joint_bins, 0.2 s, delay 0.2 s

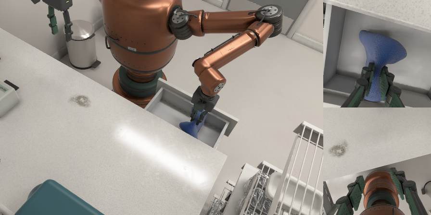R joints 138 64 -98 98 -55 90 -122, 493 -103 1133, 8 0 -100, 0 -100 0, 58. L joints 73 125 -72 136 107 -72 27, 373 510 890, -1 -1 -100, 0 -100 1, 15. Torso joints 272. Camera 1089 606 1873, -56 -21 -80, -50 85 13

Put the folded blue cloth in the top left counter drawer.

128 128 128 128 128 128 128 108 126 124 124 131 133 140 128 16 128
